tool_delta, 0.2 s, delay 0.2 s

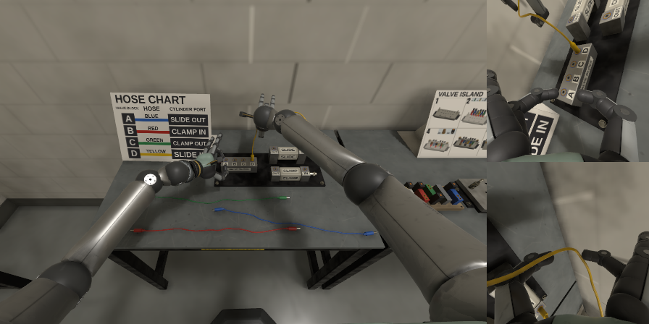R 88 555 722, 8 65 76, 16 -76 63, 40, tips 0 -30 130, 23 102 130, 0 28 131, -23 102 130. L -73 616 540, 58 50 65, 27 63 -73, 25, tips 0 22 129, 23 -103 129, 0 -21 130, -23 -102 129. Base. Camera 721, 0 75 66, 100 0 0

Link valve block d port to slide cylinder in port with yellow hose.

R501503466500500500501t500500499i500501500m500500500r500501500 L471499457506479522501t500500500i500499499m500499500r500501501
